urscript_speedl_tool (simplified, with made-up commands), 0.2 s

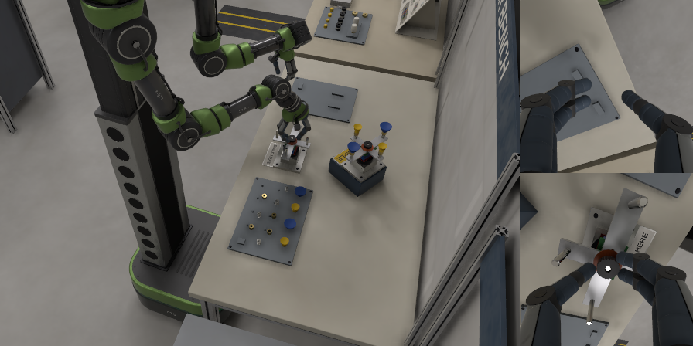R 124 1254 1231, -2 100 -1, -99 -2 -13, 25, tips 0 -22 146, 12 20 147, -12 21 147. L 100 1254 1575, 0 100 0, -66 0 75, 36, tips 0 27 145, 12 -26 147, -12 -26 146. Base. Camera 1374, 1 76 65, 100 -1 0

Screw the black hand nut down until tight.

right: speedl(in_tool([-0.001, -0.002, 0.002, -0.01, -0.02, -0.11]), a=5)
right: rq_move(222)
right: set_thumb([0.000, 0.006, -0.002])
right: set_index([0.000, 0.000, 0.000])
right: set_middle([0.000, 0.023, -0.005])
left: speedl(in_tool([0.000, 0.000, 0.000, 0.00, 0.00, 0.00]), a=5)
left: rq_move(183)
left: set_thumb([0.000, 0.000, 0.000])
left: set_index([0.000, 0.000, 0.000])
left: set_middle([0.000, 0.000, 0.000])
set_base([0.000, 0.000, 0.00])
